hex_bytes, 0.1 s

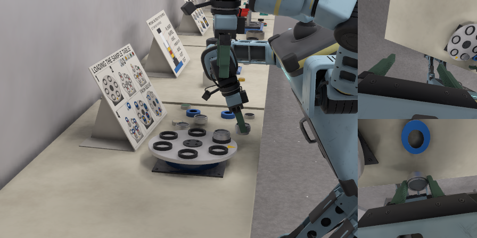R 221 628 1873, 34 94 -1, 3 0 100, 50. L 105 304 1335, 0 100 0, 2 0 100, 110. Base. Camera 688, 1 31 95, 100 -2 0

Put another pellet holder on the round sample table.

80673F75380C80C815A1C800800800800800800000800800800
